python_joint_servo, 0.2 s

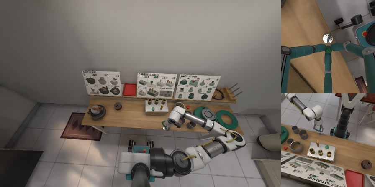R joints 78 74 -92 132 -103 81 116, 311 -250 84, 0 0 -100, -55 83 0, 9, tips 0 -11 199, 10 6 199, -9 5 199. Torso joints 381. Base. Camera 64 -6 1093, 54 3 -84, 5 -100 -1
arm.servo_j([1.361, 1.295, -1.612, 2.309, -1.804, 1.422, 2.021])
arm.gripper.move(0.009)
arm.move_thumb(0.000, -0.011, 0.199)
arm.move_index(0.010, 0.006, 0.199)
arm.move_middle(-0.009, 0.005, 0.199)
torso.move(0.381)
base.move(0.000, 0.000, 0.000)

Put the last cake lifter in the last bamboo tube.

arm.gripper.move(0.000)
arm.move_thumb(0.000, -0.005, 0.197)
arm.move_index(0.001, 0.000, 0.196)
arm.move_middle(0.000, -0.001, 0.196)
